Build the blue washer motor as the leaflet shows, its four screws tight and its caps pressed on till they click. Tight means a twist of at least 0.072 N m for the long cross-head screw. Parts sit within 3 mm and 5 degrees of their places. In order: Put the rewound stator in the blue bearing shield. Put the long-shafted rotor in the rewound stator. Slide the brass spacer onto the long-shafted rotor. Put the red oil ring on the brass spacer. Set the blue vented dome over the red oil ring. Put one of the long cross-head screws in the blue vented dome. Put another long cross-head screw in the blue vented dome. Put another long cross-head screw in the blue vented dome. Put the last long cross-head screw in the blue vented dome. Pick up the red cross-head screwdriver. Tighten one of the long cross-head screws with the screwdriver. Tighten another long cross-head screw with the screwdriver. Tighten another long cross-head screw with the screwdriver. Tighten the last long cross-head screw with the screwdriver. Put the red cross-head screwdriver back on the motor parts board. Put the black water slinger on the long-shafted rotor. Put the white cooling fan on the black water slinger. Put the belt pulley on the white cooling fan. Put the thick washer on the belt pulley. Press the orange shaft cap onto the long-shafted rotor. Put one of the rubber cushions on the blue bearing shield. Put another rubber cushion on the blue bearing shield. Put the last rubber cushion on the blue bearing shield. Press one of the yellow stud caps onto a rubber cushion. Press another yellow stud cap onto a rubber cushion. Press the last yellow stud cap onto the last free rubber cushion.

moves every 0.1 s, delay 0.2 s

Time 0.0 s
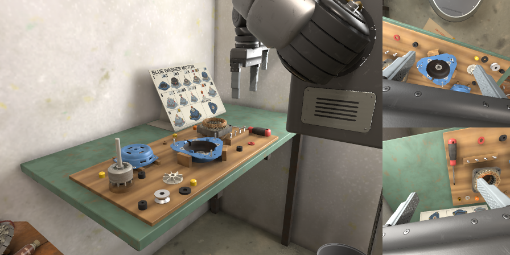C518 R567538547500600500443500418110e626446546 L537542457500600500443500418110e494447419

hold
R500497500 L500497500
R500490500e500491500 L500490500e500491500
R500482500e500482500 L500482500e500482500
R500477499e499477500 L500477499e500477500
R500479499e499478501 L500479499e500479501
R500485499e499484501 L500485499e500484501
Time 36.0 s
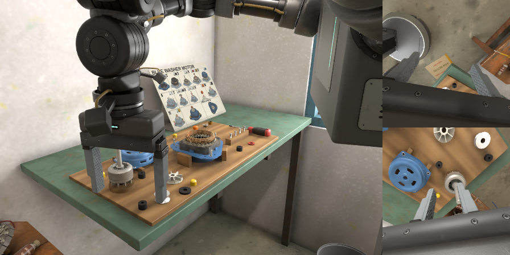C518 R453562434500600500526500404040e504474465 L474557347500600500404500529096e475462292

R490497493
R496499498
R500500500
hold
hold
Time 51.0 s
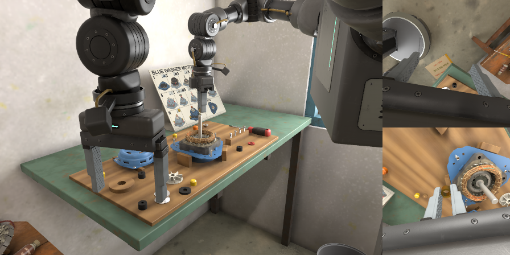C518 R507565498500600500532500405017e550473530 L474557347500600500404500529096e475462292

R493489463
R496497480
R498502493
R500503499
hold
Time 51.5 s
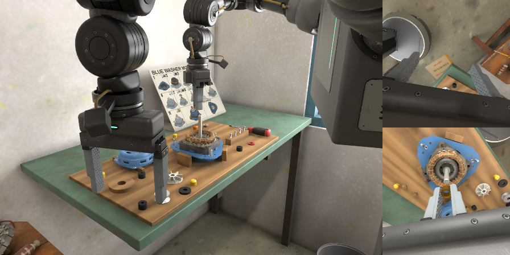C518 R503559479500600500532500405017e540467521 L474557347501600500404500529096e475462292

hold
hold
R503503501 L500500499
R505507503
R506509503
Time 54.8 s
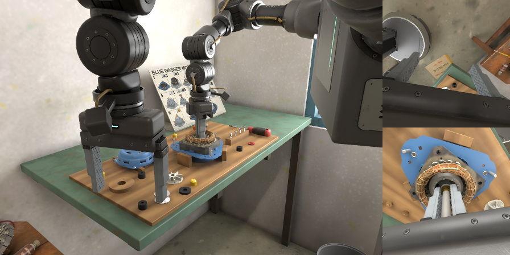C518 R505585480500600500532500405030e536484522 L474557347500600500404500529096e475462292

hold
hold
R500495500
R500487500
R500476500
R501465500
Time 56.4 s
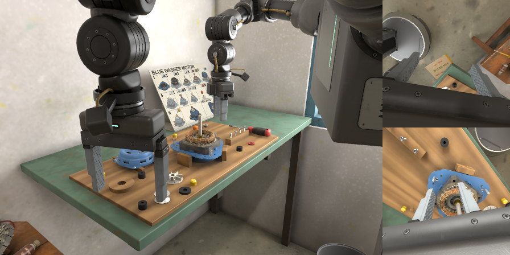C518 R529575493500600499532500405044e560479536 L474557347501600500404500529096e475462292

R541530522
R541530522
R539529521
R535526519e547522505
R527520514e540520503
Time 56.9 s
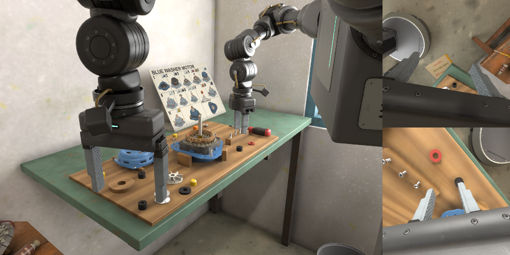C518 R549591504500600499532499405044e583491543 L474557347500600500404500529096e475462292

R519513510e526512500
R510507506
R504503502
hold
hold
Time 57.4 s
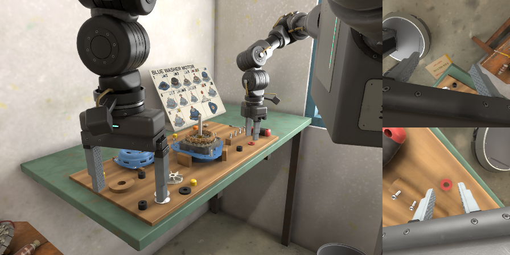C518 R556596508500600500532500405044e595496544 L474557347500600500404500529096e475462292

hold
R499506500
R499513500
R499516500
R499515500
R500510499
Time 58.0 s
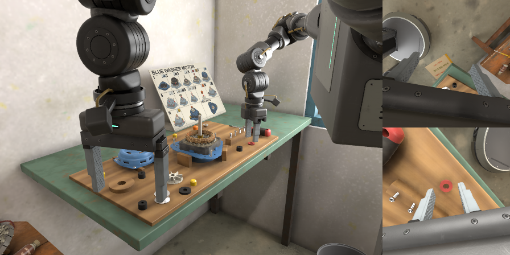C518 R555600508500600500532500405044e593498544 L474557347500600500404500529096e475462292

hold
R500500500
R500500500500500500496
hold
hold
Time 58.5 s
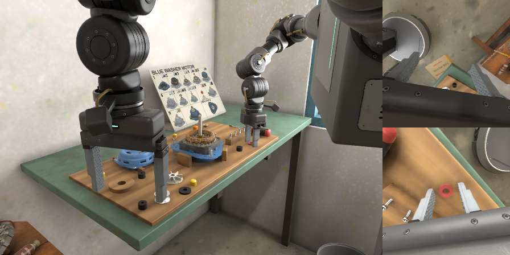C518 R555602508500600500532500405044e592499543 L474557347500600500404500529096e475462292

R500500500500500500496
R500500500500500500496
R500500500500500500496
R500500500500500500496
R500500500500500500496
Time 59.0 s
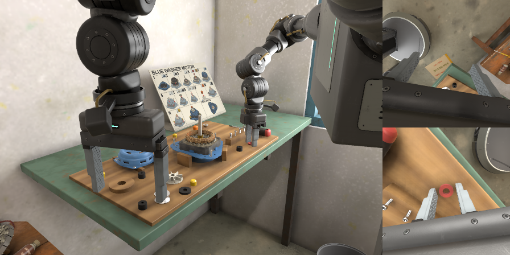C518 R555602508500600500532500405034e592499543 L474557347500600500404500529096e475462292

R500500500500500500496
R500500500500500500496
R500500500500500500496
R500500500500500500496
R500500500500500500496
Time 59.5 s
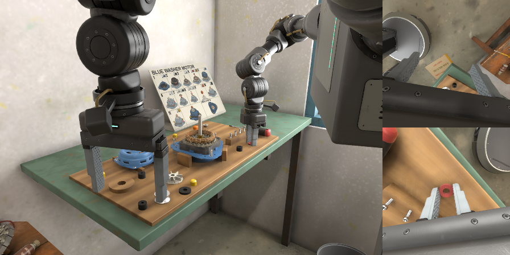C518 R555602508500600500532500405024e592499543 L474557347500600500404500529096e475462292

hold
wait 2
R494487496
R486475492
R475468486
R466468482
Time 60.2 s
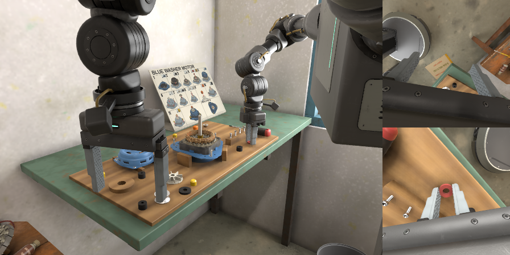C518 R553597506500600500532500405024e591497543 L474557347500600500404500529096e475462292

R460467479
R460468479e451478490
R460468479
R461468479
R461467478e458469482
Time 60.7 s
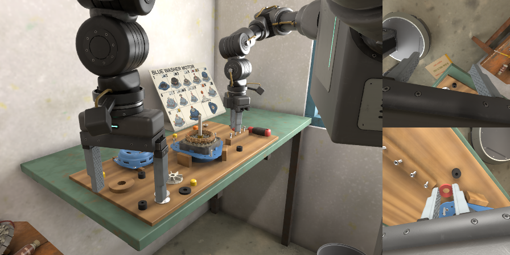C518 R534581497500600500532500405024e569488540 L474557347500600500404500529096e475462292

R461467479e460465478
R461468479
R460469478e466468475
R457473477e465469472
R458480478e466477471
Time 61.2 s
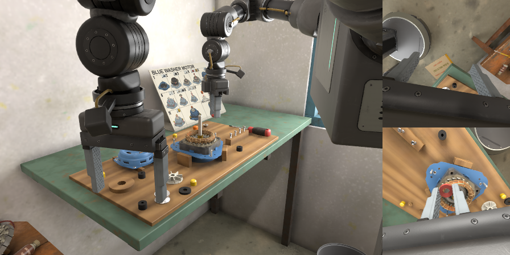C518 R514565486500600500532500405024e549473529 L474557347500600500404500529096e475462292

R471491484
R486499492
R497503499500500501500
R501503501
R501502501
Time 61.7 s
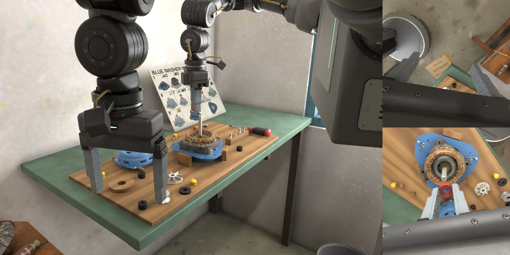C518 R502560479500600500532500405024e539467521 L474557347501600500404500529096e475462292

L500500499
hold
hold
hold
hold
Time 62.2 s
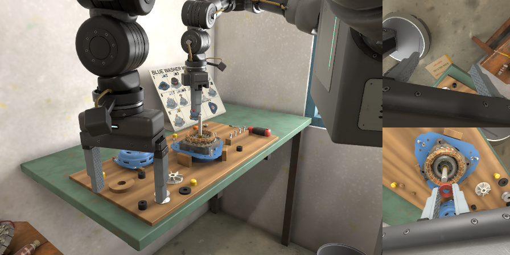C518 R502561479500600500532500405024e539467521 L474557347501600500404500529096e475462291

R503501501
R505503502
R508506503 L500500500
R509508503
R507508502
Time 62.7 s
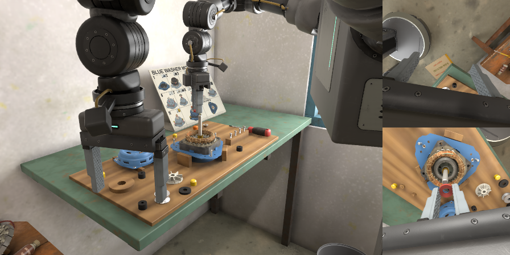C518 R504562480500600500532500405024e540468522 L474557347500600500404500529096e475462291

R503508501
R500506500
R499505500
R500505500
hold
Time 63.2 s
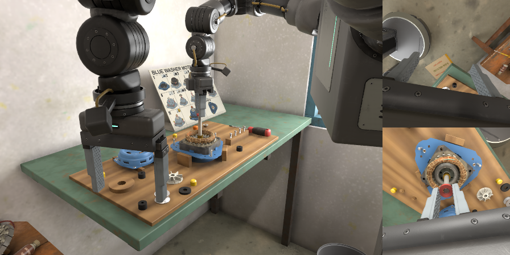C518 R505565480500600500532500405024e540470523 L474557347500600500404500529096e475462292

R500505500
hold
hold
hold
R499502500
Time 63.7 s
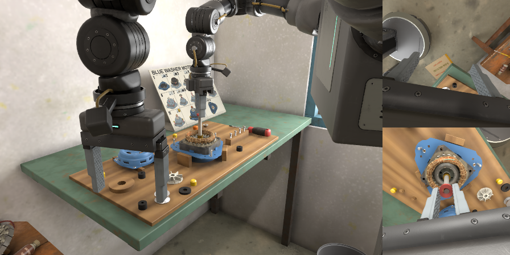C518 R505565480499600500532500405024e541471523 L474557347500600500404500529096e475462292

R499500500
R499498500
R498497499
R499499499
R500503500
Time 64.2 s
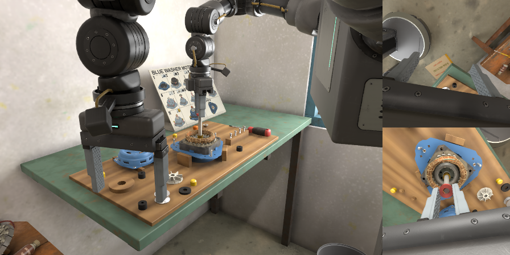C518 R505565480500600500532500405024e540470523 L474557347501600500404500529096e475462291

R501505500
hold
R500502500
hold
hold
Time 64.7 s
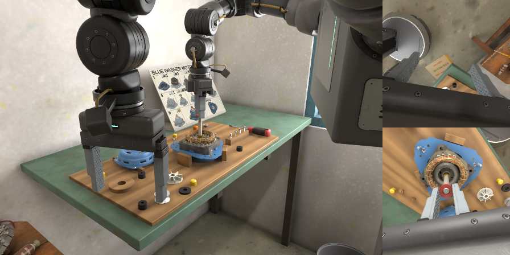C518 R505566480500600500532500405024e540471523 L474557347500600500404500529096e475462291

hold
R500506500
R500513500
R500522500
R500527500e493516498
R500529500
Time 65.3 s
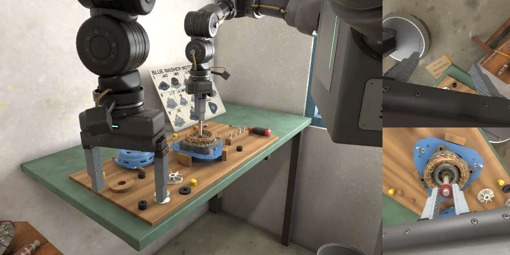C518 R505571480500600500532500405024e539475523 L474557347500600500404500529096e475462291

R500526500
R500518500
R500510500
hold
hold
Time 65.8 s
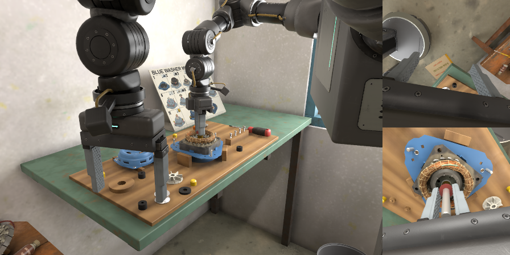C518 R505582480500600500532500405024e536482522 L474557347500600500404500529096e475462291

hold
hold
R500501500500500500515
R500501500500500500509
hold
hold
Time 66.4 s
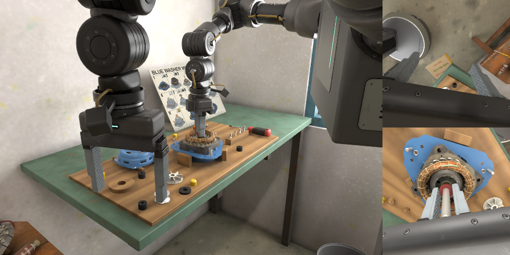C518 R505582480500600500532500405033e536482522 L474557347500600500404500529096e475462291

R500496500
R501488500
R501477500
R500467500
R500462500e508473500
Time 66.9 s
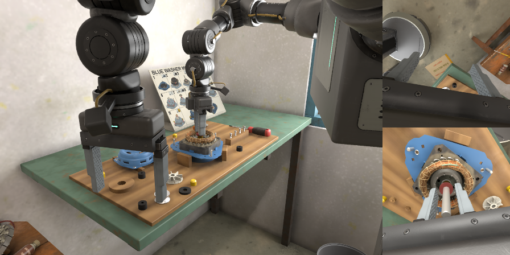C518 R505578480500600500532500405033e537479523 L474557347500600500404500529096e475462291

R500464500e507473498
R500472500
R500482500
R500491500
R500496500
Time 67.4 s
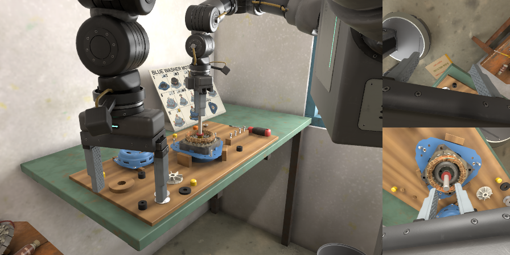C518 R505562480500600500532500405033e541469523 L474557347500600500404500529096e475462291

hold
hold
hold
B500500496
B500500483
B500500465
